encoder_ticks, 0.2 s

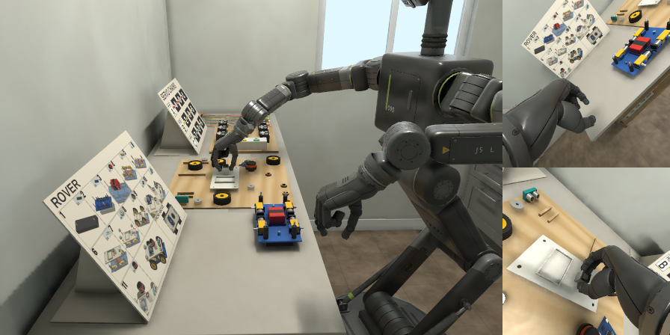R joints 73 50 -87 94 43 -62 68, 560 -271 44, 0 0 -100, 98 -19 0, 24, tips 15 28 125, 24 68 125, 6 67 125, -10 40 66, -21 39 59. L joints 116 85 -120 111 90 -47 0, 428 381 152, 0 0 -100, -91 42 0, 15, tips 15 -26 124, 16 -68 125, 6 -44 74, -10 -40 66, -21 -39 60. Torso joints 337. Base. Camera 720 980 551, -19 -91 -38, -98 20 0
2873,2616,1055,3116,2535,1347,2818,24,15,28,125,24,68,125,6,67,125,-10,40,66,-21,39,59,3366,3018,679,3310,3072,1509,2050,15,15,-26,124,16,-68,125,6,-44,74,-10,-40,66,-21,-39,60,337,0,0,2048

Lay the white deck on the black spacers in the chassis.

2871,2617,1055,3117,2532,1350,2821,15,15,33,125,24,63,125,6,62,125,-10,40,66,-21,40,59,3366,3018,679,3310,3072,1509,2050,14,15,-26,124,15,-67,125,6,-43,73,-10,-40,66,-21,-40,59,337,0,0,2048
